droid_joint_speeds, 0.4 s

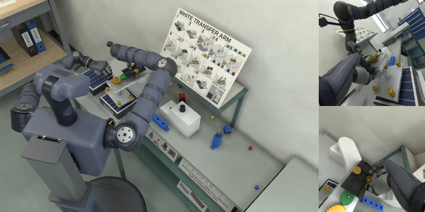R joints 113 20 -111 93 75 -87 108, 596 -99 993, -1 0 -100, 81 -59 0, 32, tips 16 23 124, 24 73 126, 6 67 124, -10 40 66, -21 39 59. L joints 57 32 -54 72 129 -71 -77, 552 50 923, -9 -60 -80, 12 79 -60, 0, tips 10 -39 124, 22 -44 123, 6 -50 125, -10 -41 61, -22 -40 55. Torso joints 638. Base. Camera -496 -497 2101, 61 15 -78, 22 -98 -2

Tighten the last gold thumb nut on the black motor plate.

[-0.07, 0.58, 0.10, 0.26, 0.01, 1.12, -1.95, 0.68, -0.002, 0.005, 0.000, 0.000, -0.008, -0.001, 0.000, 0.005, 0.003, 0.000, 0.000, 0.000, 0.000, 0.000, 0.000, 0.01, 0.00, 0.00, 0.00, 0.00, 0.00, 0.01, 1.00, 0.000, 0.000, 0.000, 0.000, 0.000, 0.000, 0.000, 0.000, 0.000, 0.000, 0.000, 0.000, 0.000, 0.000, 0.000, -0.004, 0.000, 0.000, 0.000]
